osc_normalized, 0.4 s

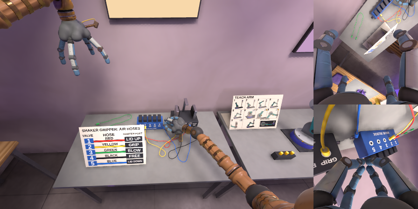R 789 -111 117, 68 60 -41, 3 54 84, 11, tips 0 -16 179, 15 0 179, 0 15 179, -16 0 178. L 765 336 658, 0 0 -100, 0 -100 0, 195, tips 0 110 179, 110 0 179, 0 -110 179, -110 0 179. Base. Camera 120 -2 962, 72 -3 -70, -4 -100 0

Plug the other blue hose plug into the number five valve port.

[-0.034, -0.012, -0.046, -0.030, -0.082, 0.090, 0.88, 0.000, 0.000, 0.000, 0.000, 0.000, 0.000, 0.000, 0.000, 0.000, 0.000, 0.000, 0.000, 0.000, -0.002, 0.000, 0.000, 0.000, 0.000, -1.00, 0.000, 0.000, 0.000, 0.000, 0.000, 0.000, 0.000, 0.000, 0.000, 0.000, 0.000, 0.000, 0.000, 0.000, 0.000]
